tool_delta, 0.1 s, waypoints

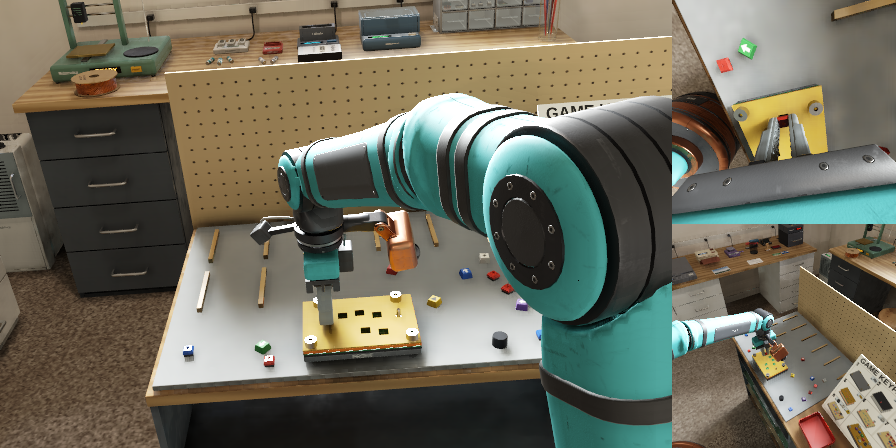R -55 621 847, 0 100 0, -4 0 100, 15. Base. Camera 1412, -3 49 87, 100 6 0

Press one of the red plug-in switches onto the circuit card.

R500500504501500500495 B500500500
